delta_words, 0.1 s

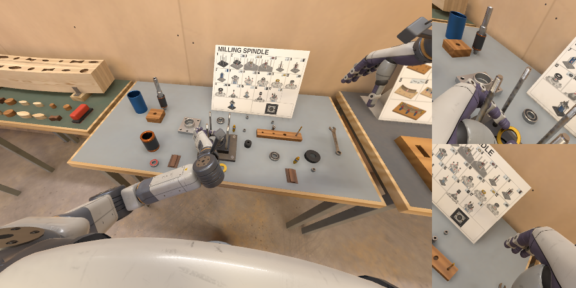R 411 256 395, 0 100 0, -4 0 100, 96, tips 15 -12 123, 21 106 124, 4 106 125, -13 107 122, -28 104 102. L 5 463 404, 53 50 69, 79 0 -61, 47, tips 15 -32 125, 16 -63 126, 4 -125 115, -15 -116 109, -31 -97 98. Camera 549, 0 79 61, 100 0 0

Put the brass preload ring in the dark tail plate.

R right 0t500500500i500500500m500500500r500500500l500500500 L down 18 tipaway 0 close 15t501494499i501505499m500500500r500500500l500500500
